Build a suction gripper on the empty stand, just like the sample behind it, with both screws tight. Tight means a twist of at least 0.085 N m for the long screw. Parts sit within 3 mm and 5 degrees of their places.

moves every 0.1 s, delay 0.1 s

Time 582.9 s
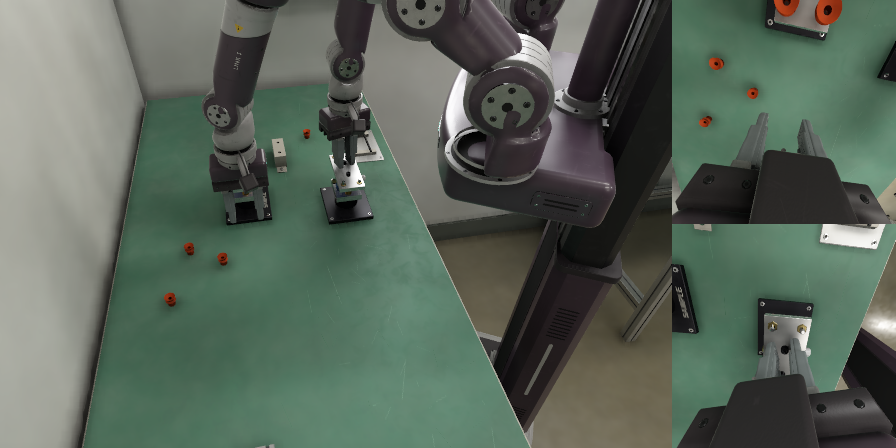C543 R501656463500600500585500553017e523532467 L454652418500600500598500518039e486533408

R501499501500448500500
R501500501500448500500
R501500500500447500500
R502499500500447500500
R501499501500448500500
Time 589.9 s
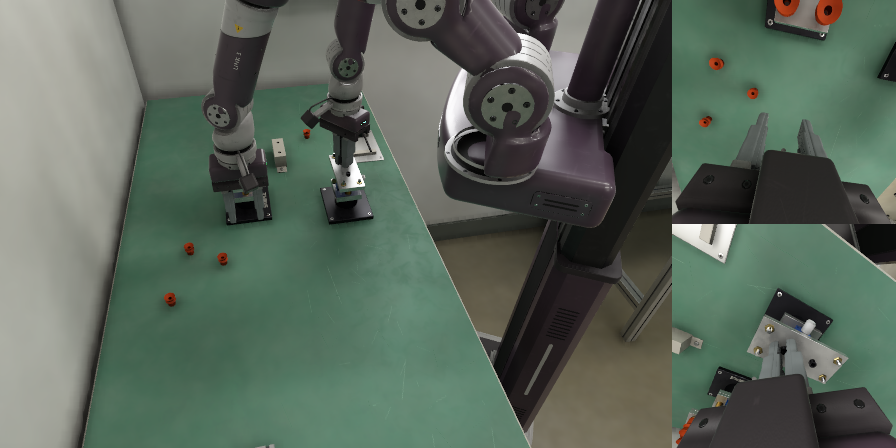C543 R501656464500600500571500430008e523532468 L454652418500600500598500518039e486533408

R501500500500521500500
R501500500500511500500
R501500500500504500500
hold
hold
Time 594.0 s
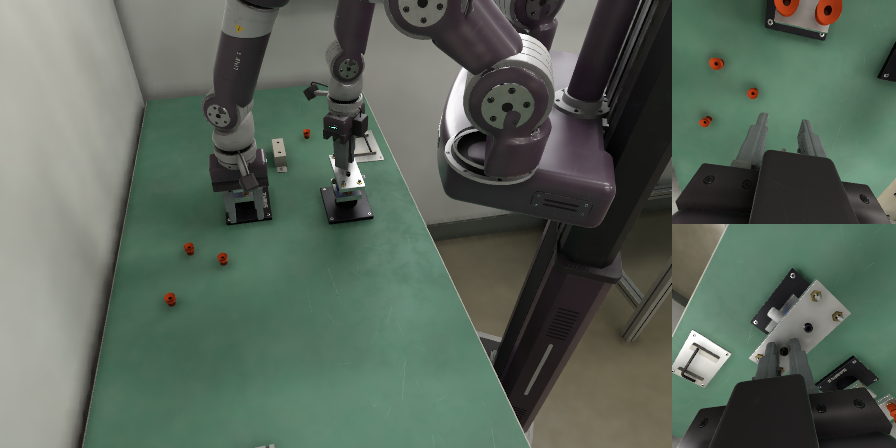C543 R501656463500600500457500410016e523532467 L454652418500600500598500518039e487533408

R501499501500478500500
R501499501500489500500
hold
hold
R501499500500500500494
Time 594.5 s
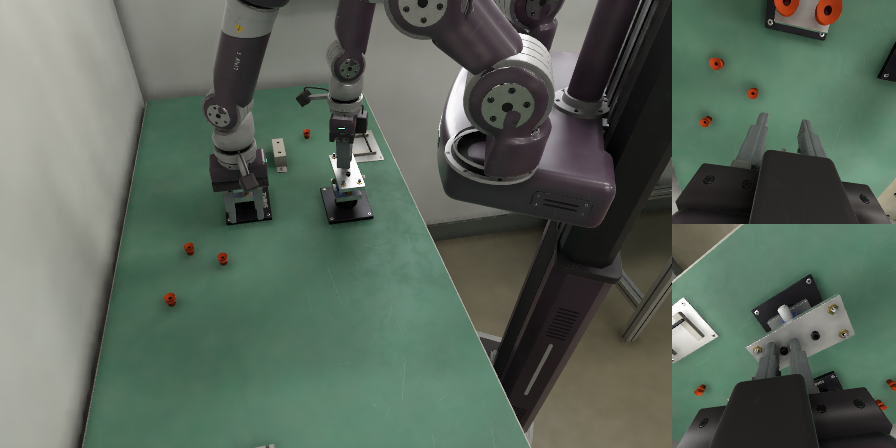C543 R501656464500600500483500401016e523532467 L454652418500600500598500518039e487533408

hold
R501499500500500500497
hold
R501500500500500500497
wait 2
R501499500500511500500
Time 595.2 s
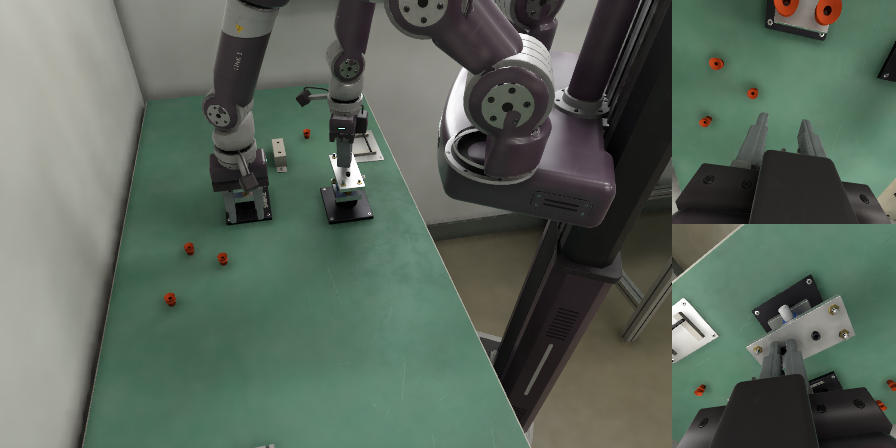C543 R501656464500600500483500401009e523532467 L454652418500600500598500518039e487533408

R501499500500523500500
R501499500500533500500
R501499500500539500500
R501499500500545500500
R501499501500550500500
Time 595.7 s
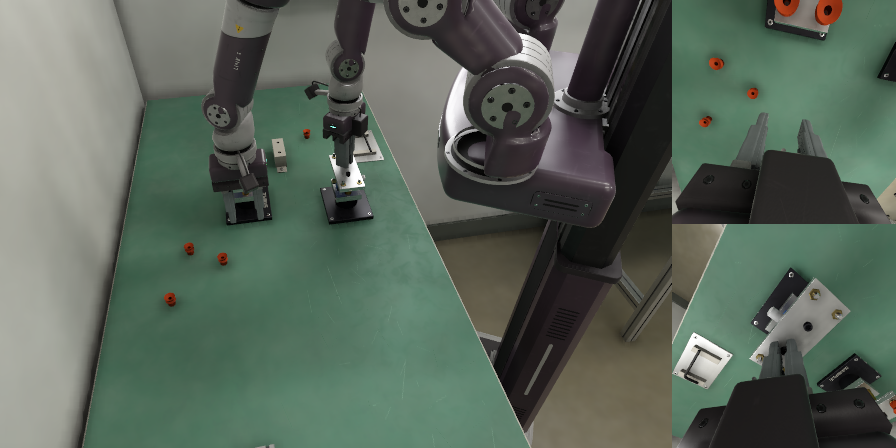C543 R501656464500600500442500418009e523532467 L454652418500600500598500518039e487533408

R501499501500552500500
R501499500500553500500
R501499500500553500500
R502499500500552500500
R501499500500552500500
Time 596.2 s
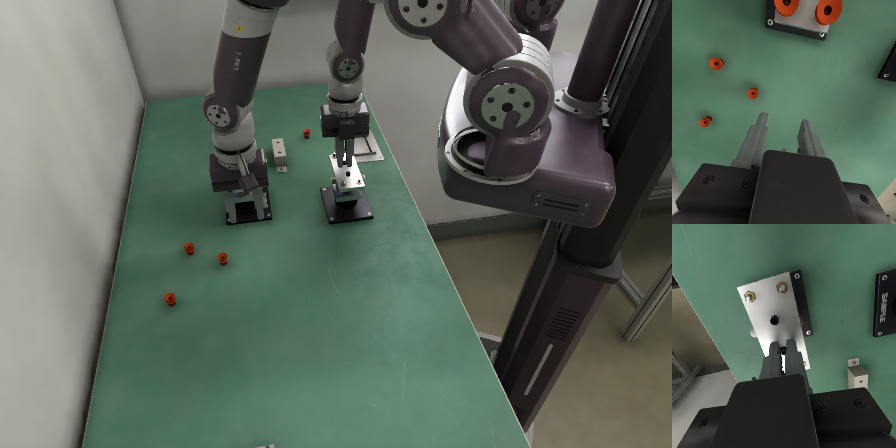C543 R501656464500600500400500501009e523532468 L454652418500600500598500518039e487533408

R501499500500553500500
R501499500500553500500
R502499500500552500500
R501499500500552500500
R501500500500553500500
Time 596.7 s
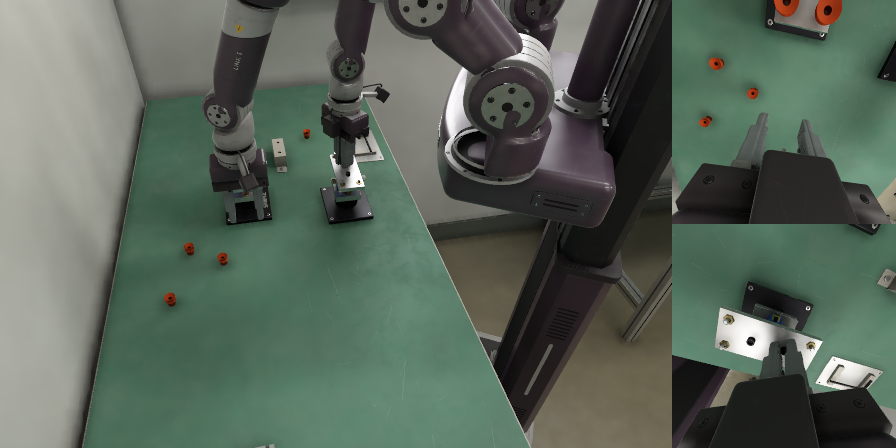C543 R501656464500600500444500583009e523532467 L454652418500600500598500518039e487533408

R501500500500553500500
R502500500500552500500
R502500499500552500500
R502500499500552500500
R502500499499553500500
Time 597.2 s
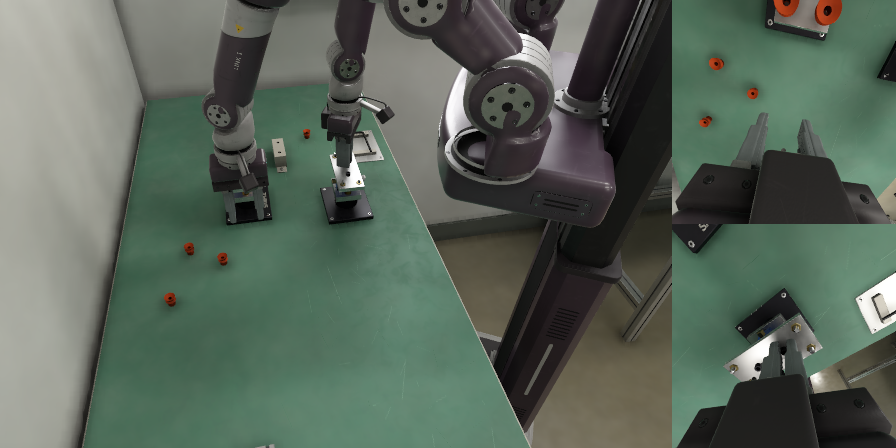C543 R501656464500600500537500593009e523532467 L454652418500600500598500518039e487533408

R502500499499553500500
R502500499500552500500
R502500499500552500500
R501500499500553500500
R501500500499552500500
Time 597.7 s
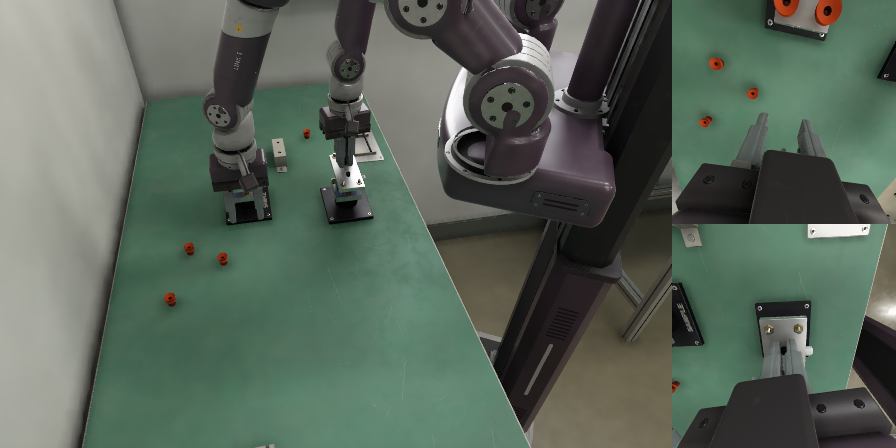C543 R501656464500600500598500522008e523532467 L454652418500600500598500518039e487533408

R501500500499552500500
R501500500500551500500
R501499499500545500500
R501499499500538500500
R501500500500529500500
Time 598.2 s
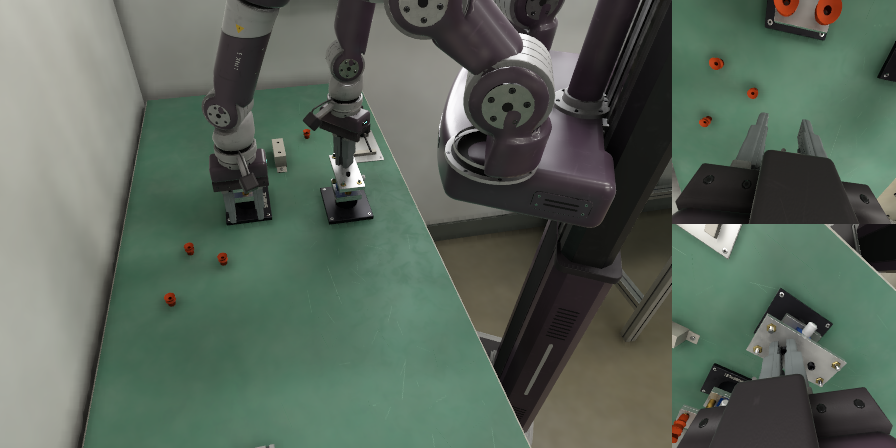C543 R501656464500600500576500435008e523532467 L454652418500600500598500518039e487533408

R500500500500521500500
R500499499500512501500
hold
hold
hold
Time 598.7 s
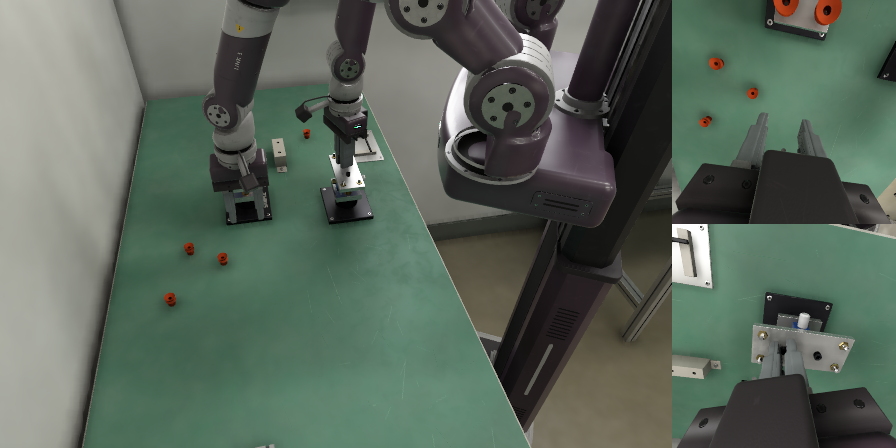C543 R501656464500600500550500413008e523532467 L454652418500600500598500518039e487533408

R501500500500499500509
hold
hold
R501499500
R501499500500494500500
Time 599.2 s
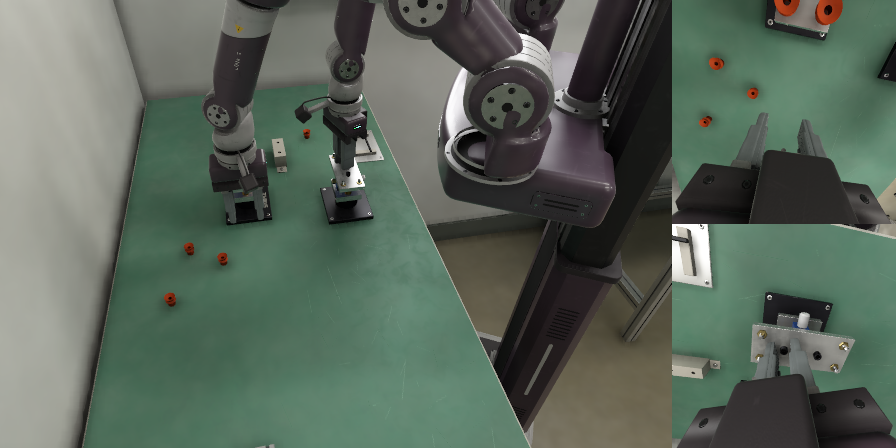C543 R501656464500600500551500414017e523532467 L454652418500600500598500518039e487533408

R501499500500484500500
R502499500500473500500
R502499500500464500500
R501500500500457500500
R501500501499452500500
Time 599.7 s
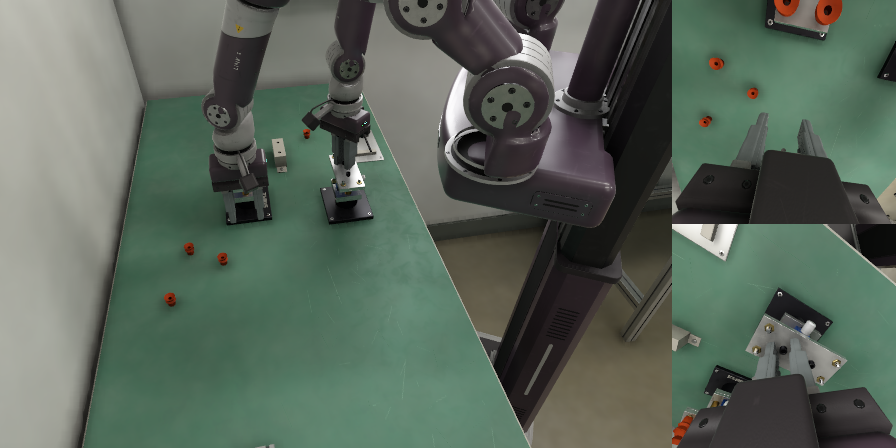C543 R501656463500600500583500444017e523532467 L454652418500600500598500518039e487533408

R501499501499449500500
R501499500500448500500
R501499500500447500500
R501499500500447500500
R501499500500448500500
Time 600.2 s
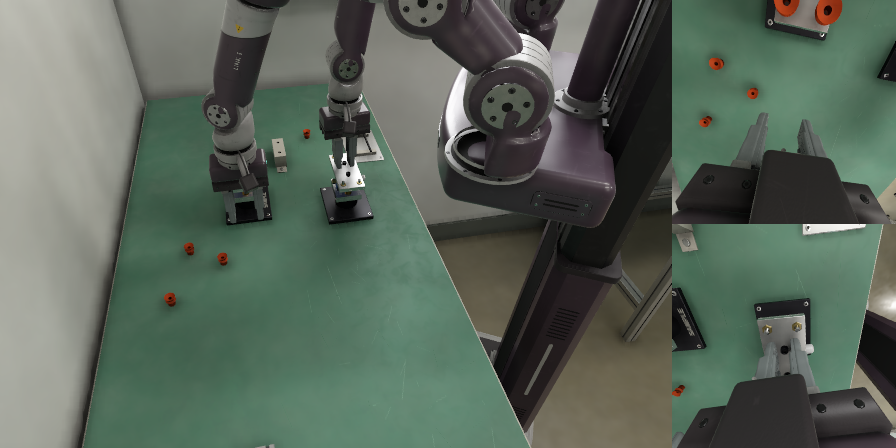C543 R501656463500600500594500535017e523532467 L454652418500600500598500518039e487533408

R501499500500447500500
R502499501500448500500
R501499501500448500500
R501499501500447500500
R501499501500447500500
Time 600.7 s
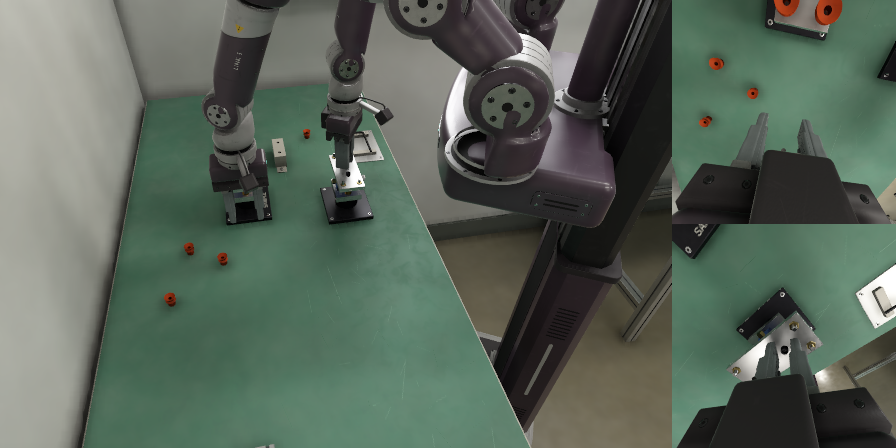C543 R501656464500600500524500597017e523532467 L454652418500600500598500518039e487533408

R501500501500448500500
R501500500500447500500
R501499500500448500500
R501499500500447500500
R501499501500447500500
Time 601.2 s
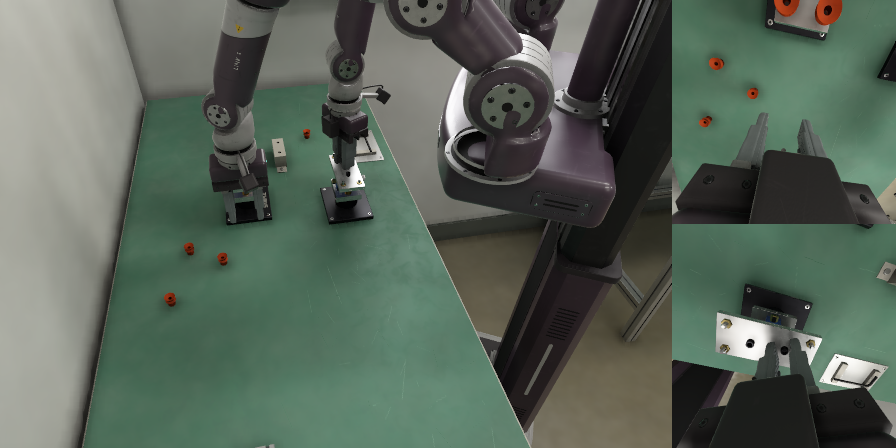C543 R501656464500600500433500574017e523532467 L454652418500600500598500518039e487533408

R501499501500448500500
R501499500500448500500
R501499500500448500500
R502499500500448500500
R502499500500447500500
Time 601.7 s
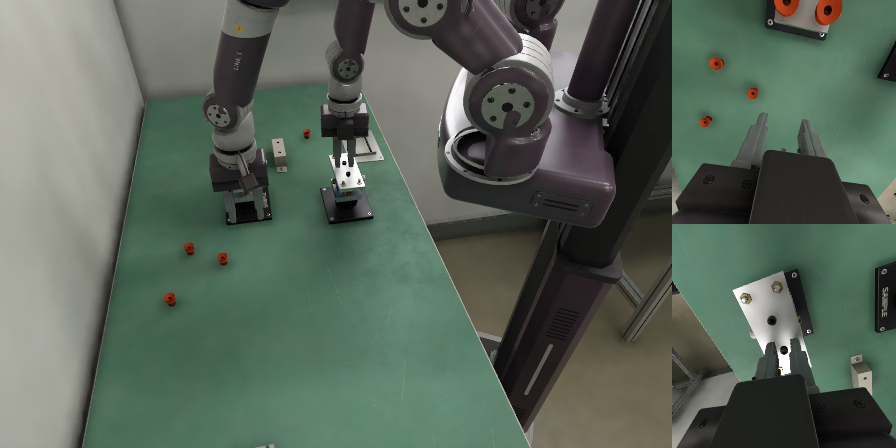C543 R501656464501600500401501487017e523532467 L454652418500600500598500518039e487533408

R501499500500447501500
R501500501500448501500
R501500501500452500500
R501499500500459500500
R501499500500467500500
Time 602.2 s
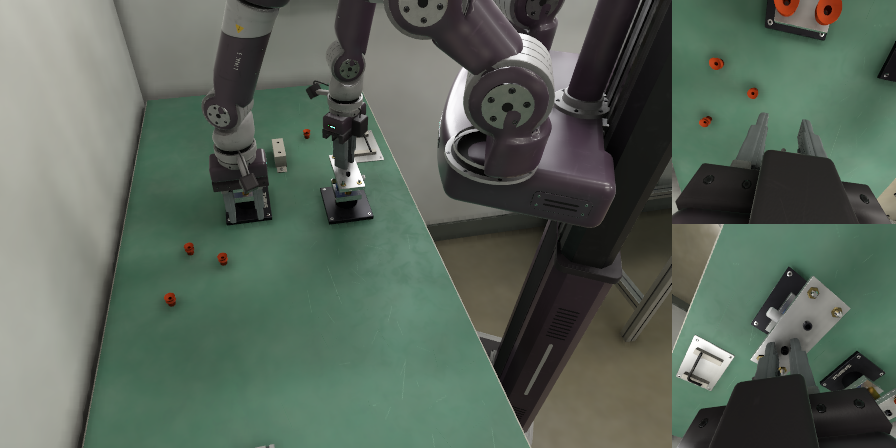C543 R501656464500600500452500412017e523532467 L454652418500600500598500518039e487533408

R501499500500475500500
R501499501500483500500
hold
hold
hold
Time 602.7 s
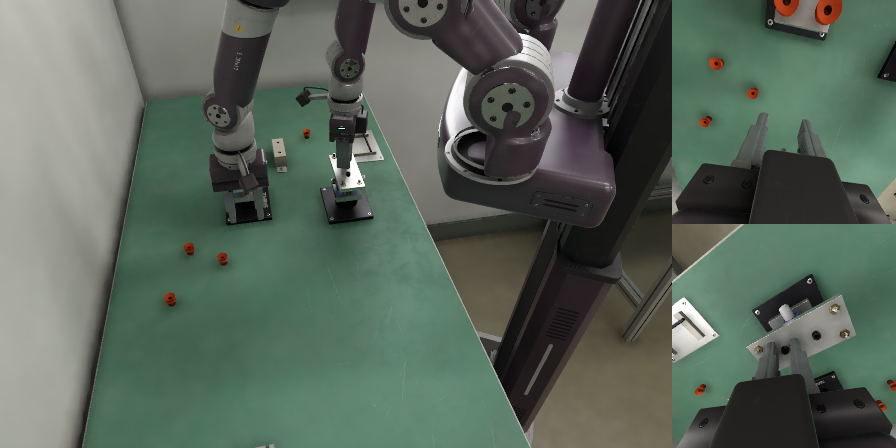C543 R501656464500600501483501401017e523532467 L454652418500600500598500518039e487533408

R501499500500500500494
hold
R501500500499500500496
hold
hold
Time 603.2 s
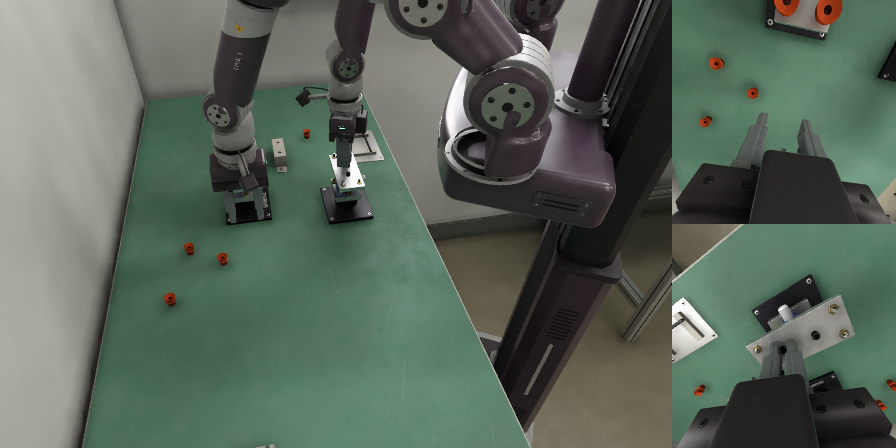C543 R501656464500600500483500401009e523532468 L454652418500600500598500518039e487533408

hold
R501500501500500500497
hold
hold
R502500500501510500500
R502500500501520500500
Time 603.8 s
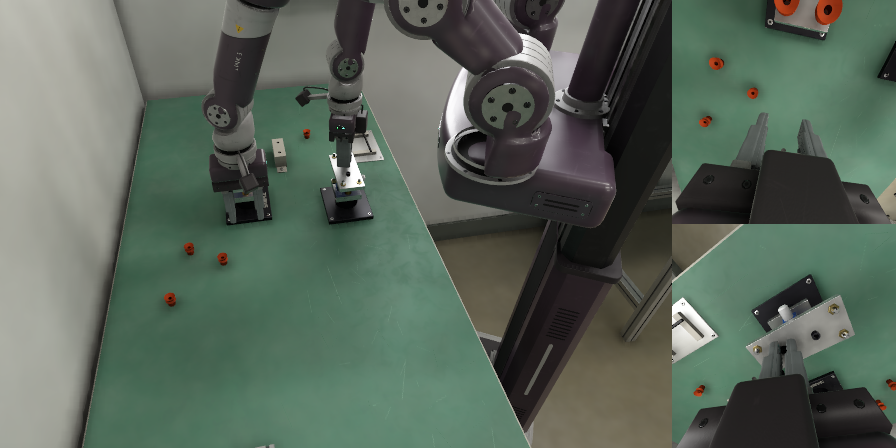C543 R501656464500600500483500401009e523532468 L454652418500600500598500518039e487533408

R501500500500526500500
R501500500500529500500
R501500500500530500500
R501500500500530500500
R501500500500529500500
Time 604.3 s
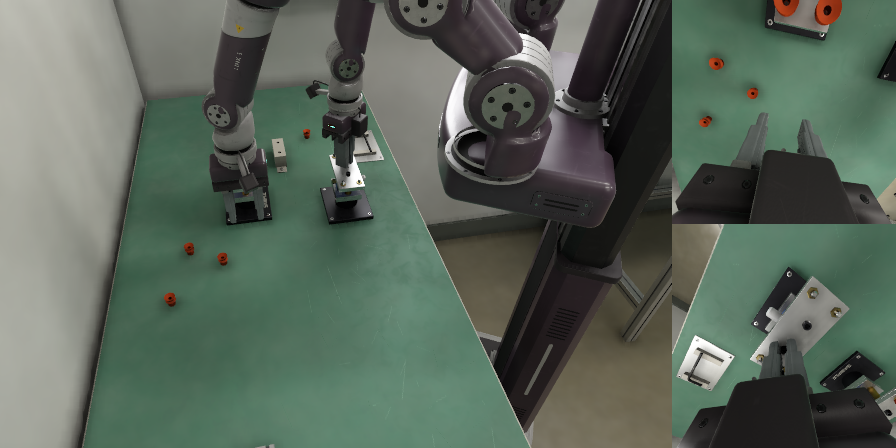C543 R501656464500600500441500419009e523532467 L454652418500600500598500518039e487533408

R501500500500529500500
R501500500500530500500
R501500500500530500500
R501500500500529500500
R501500500500529500500
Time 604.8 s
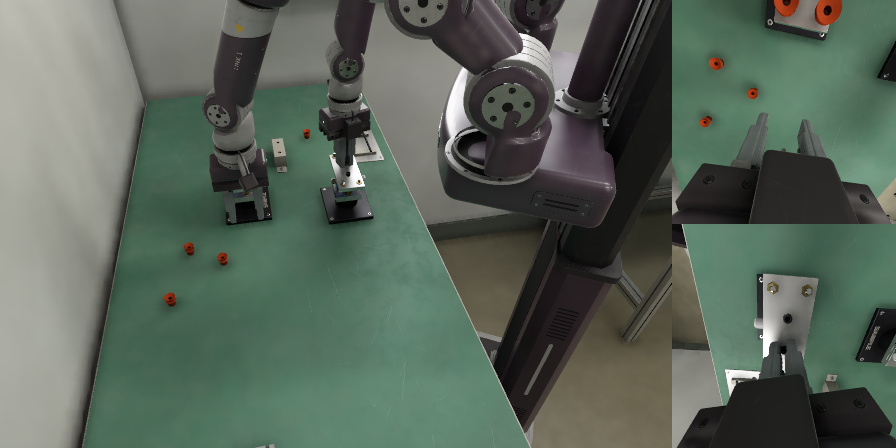C543 R501656464500600500407500463009e523532468 L454652418500600500598500518039e487533408

R501500500500530500500
R501500500500529500500
R501500500500527500500
R501500500500524500500
R501500500500518500500
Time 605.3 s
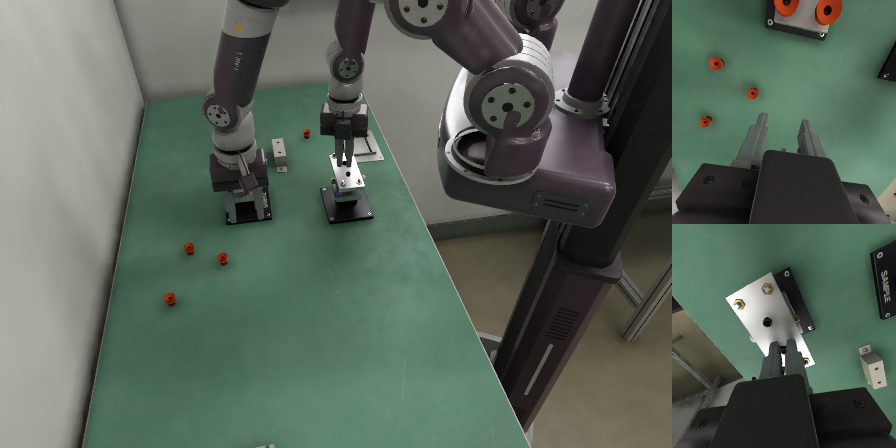C543 R501656464500600500401500515009e523532468 L454652418500600500598500518039e487533408

R501500500500511500500
R501500500500505500500
hold
hold
R501500500500510500500
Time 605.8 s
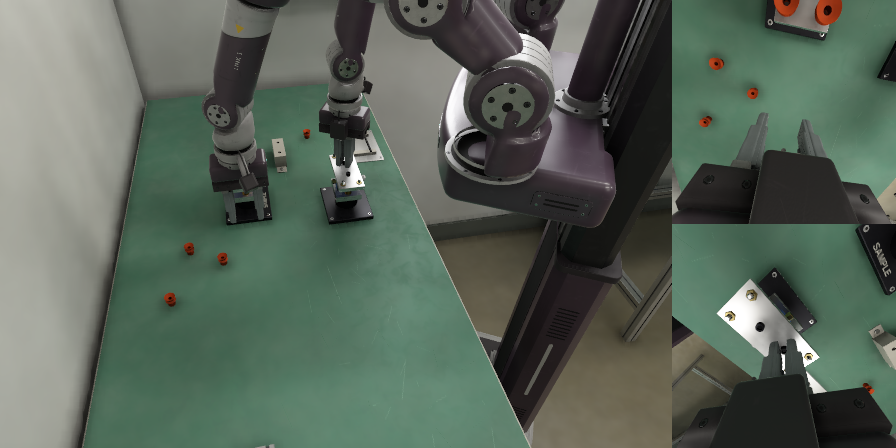C543 R501656464500600500406500534009e523532468 L454652418500600500598500518039e487533408

R501500500500520500500
R501500499500526500500
R501500499500528500500
R501500499500530500500
R501500499500530500500
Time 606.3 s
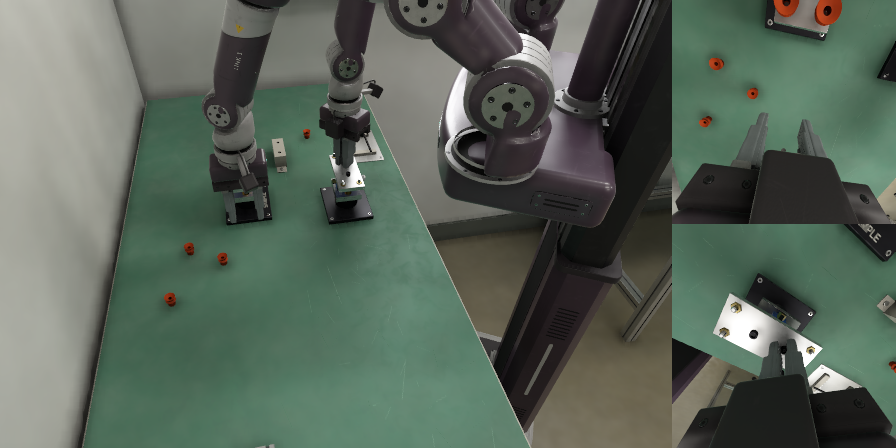C543 R501656464500600500423500564009e523532467 L454652418500600500598500518039e487533408

R501500500500529500500
R502500500500529500500
R502500500500530500500
R502500500500530500500
R502500500500529500500
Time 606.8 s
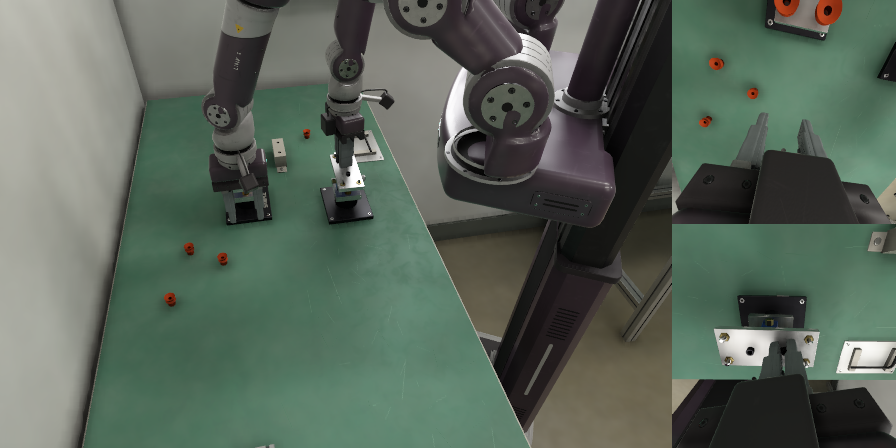C543 R501656464500600500469500595008e523532467 L454652418500600500598500518039e487533408

R502500499500529500500
R501500499499530500500
R501500499499530500500
R501500499500527500500
R501500499500524500500
